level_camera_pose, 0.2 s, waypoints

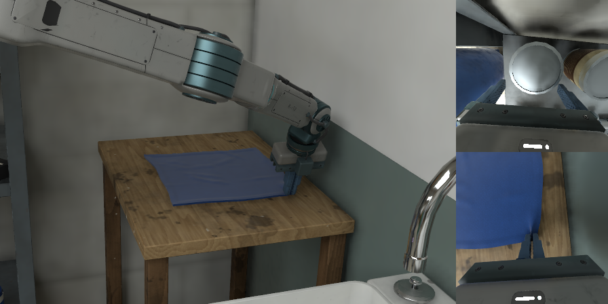R 165 572 1308, -9 95 31, 96 -1 30, 4. L -1258 459 1219, 0 100 0, 94 0 33, 110. Camera 1439, 2 35 94, 100 -4 0
R541643577491595531596499530004 L185615555500600500594500533110

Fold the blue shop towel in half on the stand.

R539641576491597524596501529006
